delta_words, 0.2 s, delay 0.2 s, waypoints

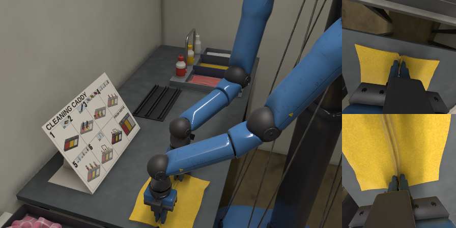R 30 872 875, -1 100 0, -95 -1 31, 10. L -32 871 687, 0 100 0, -95 0 32, 8. Base. Camera 1708, 0 56 83, 100 0 0

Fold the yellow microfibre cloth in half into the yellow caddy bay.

R down 4 away 1 tipright 1 close 7 L down 3 near 1 cw 1 close 2 B500500501
